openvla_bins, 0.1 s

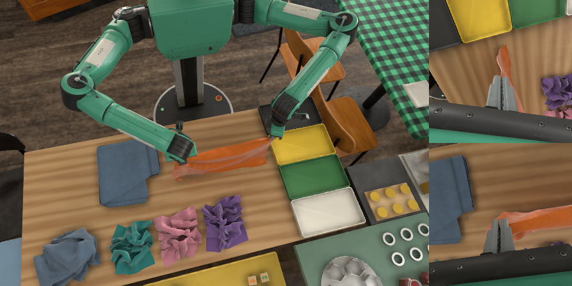R -131 48 1140, -10 16 98, 97 -21 13, 2. L 234 -29 1189, -5 47 88, -18 86 -47, 2. Base. Camera 1293, 3 -41 -91

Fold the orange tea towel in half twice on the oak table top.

125 122 133 125 129 127 0 126 122 133 124 127 128 5 128 128 128
